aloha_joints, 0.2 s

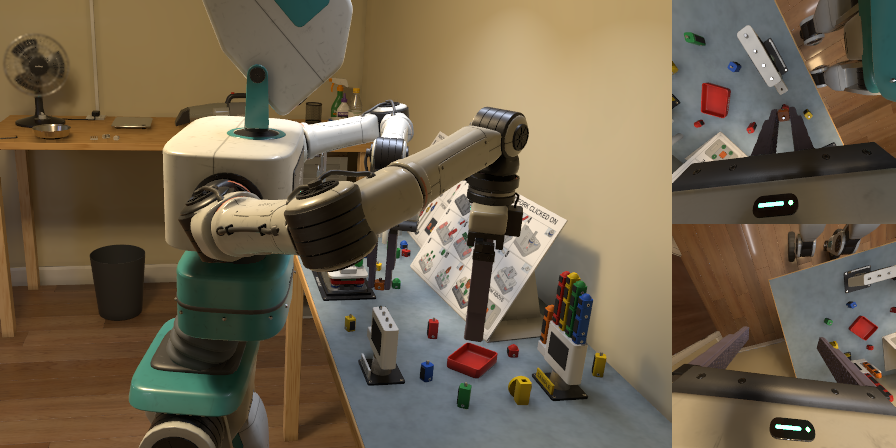R joints 119 55 -97 102 -70 103 -121, 430 -281 1117, 0 0 -100, 19 98 0, 128. L joints 100 32 -90 128 -81 89 -3, 307 89 995, 0 0 -100, -99 16 0, 21. Torso joints 386. Base. Camera 242 -1217 1553, -2 95 -32, 100 4 5
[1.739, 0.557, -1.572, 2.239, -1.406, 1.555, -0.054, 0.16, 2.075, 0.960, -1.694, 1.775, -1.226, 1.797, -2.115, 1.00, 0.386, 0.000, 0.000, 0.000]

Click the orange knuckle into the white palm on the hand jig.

[1.757, 0.482, -1.573, 2.206, -1.386, 1.544, 0.275, 0.00, 2.076, 0.960, -1.694, 1.774, -1.225, 1.797, -2.114, 1.00, 0.386, 0.000, 0.000, 0.000]
